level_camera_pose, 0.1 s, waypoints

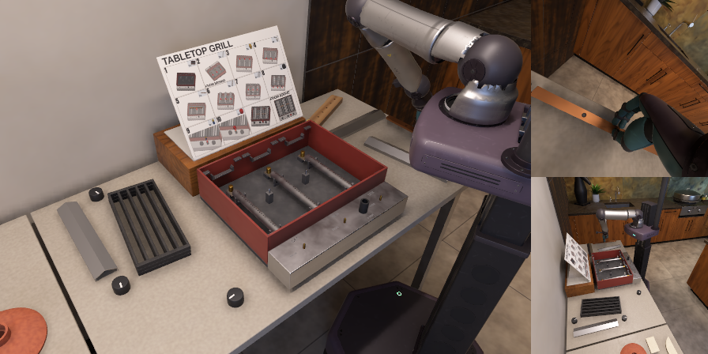R 563 792 1224, 0 100 0, 87 0 49, 4, tips 14 37 123, 23 55 124, 6 57 123, -10 42 56, -22 41 51. Base. Camera 833, 0 64 77, 100 -1 0
R641698556500600500587500549004t500500500i500500500m500500500r500500500l500500500 B500500500

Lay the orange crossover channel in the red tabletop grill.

R641697556500600500587501550001t503517493i498493497m500494498r499500500l501500501
